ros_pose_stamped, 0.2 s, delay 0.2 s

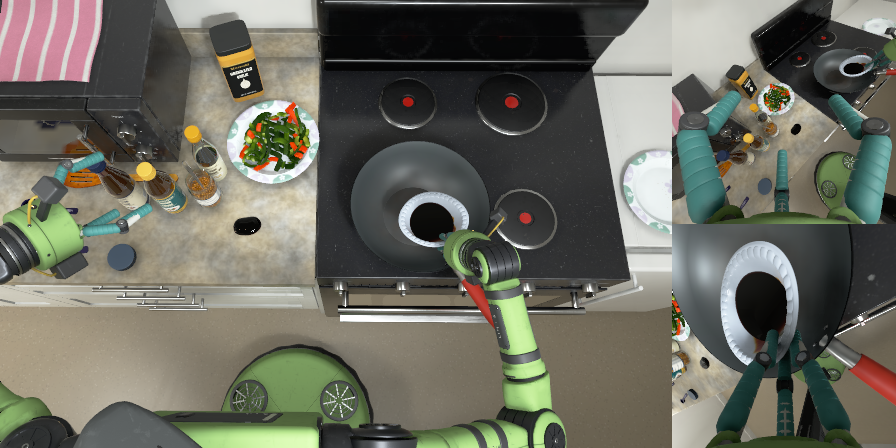R 456 -390 135, 40 15 -91, -10 -97 -20, 15. L 434 155 485, 68 -54 -50, -48 -84 26, 102. Camera 185 -160 1121, 30 1 -95, 1 -100 -1
right_pose: {position: {x: 0.4555, y: -0.3903, z: 0.1350}, orientation: {x: -0.974, y: 0.071, z: -0.196, w: 0.089}}
right_gripper: {position: 0.0152}
left_pose: {position: {x: 0.4337, y: 0.1547, z: 0.4850}, orientation: {x: 0.850, y: -0.162, z: 0.443, w: 0.236}}
left_gripper: {position: 0.1020}

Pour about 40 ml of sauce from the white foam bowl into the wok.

right_pose: {position: {x: 0.4638, y: -0.3875, z: 0.1408}, orientation: {x: -0.990, y: 0.073, z: -0.113, w: 0.051}}
right_gripper: {position: 0.0089}
left_pose: {position: {x: 0.4337, y: 0.1551, z: 0.4849}, orientation: {x: 0.850, y: -0.162, z: 0.443, w: 0.236}}
